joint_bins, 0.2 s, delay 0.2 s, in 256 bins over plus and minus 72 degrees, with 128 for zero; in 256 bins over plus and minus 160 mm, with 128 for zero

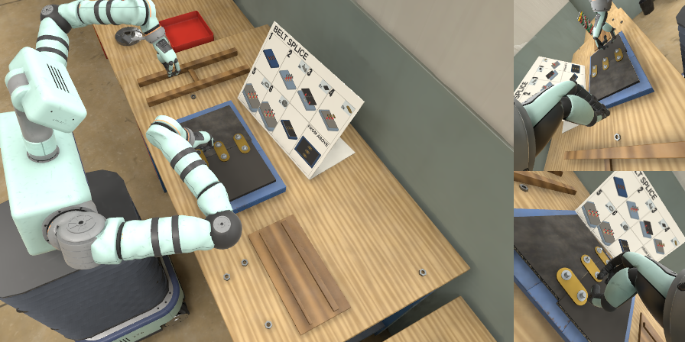R joints 92 44 -58 128 100 -124 129, 454 -26 944, 0 0 -100, 98 18 0, 4, tips 14 27 91, 15 52 92, 5 36 62. L joints 72 96 -42 112 144 -78 -6, 470 272 1004, -1 1 -100, -42 91 1, 0, tips 11 -40 102, 18 -37 104, 3 -41 105. Torso joints 159. Base. Camera 290 -717 1887, 25 50 -83, 90 -44 0

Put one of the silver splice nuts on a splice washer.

113 143 144 136 128 139 106 12 128 128 128 128 128 128 128 128 128 128 128 128 128 128 128 128 0 128 128 128 128 128 128 128 128 128 128 128 128 128
